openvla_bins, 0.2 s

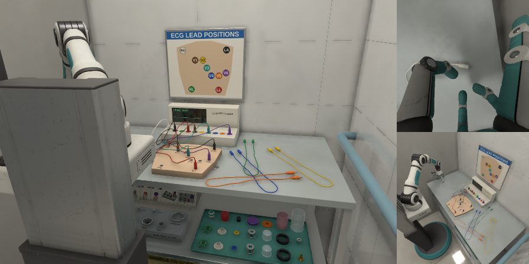R -587 28 1374, 2 94 35, -2 -35 94, 40, tips 0 -28 133, 113 -37 129, 16 23 133, -17 22 133, -112 -37 129. Base. Camera 570, -3 -94 -35

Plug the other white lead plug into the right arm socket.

127 128 129 126 64 104 64 128 128 128 128 128 128 128 128 128 128 128 128 128 128 128 128 128 128
